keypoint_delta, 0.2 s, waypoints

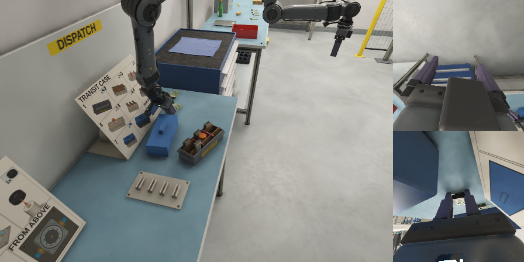R -136 689 998, 28 84 47, -86 0 52, 30. L 746 497 1277, 0 100 0, -50 0 -86, 94. Base. Camera 708, 0 64 77, 100 1 0

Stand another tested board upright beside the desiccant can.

R501487500495500503505500497 B500500500
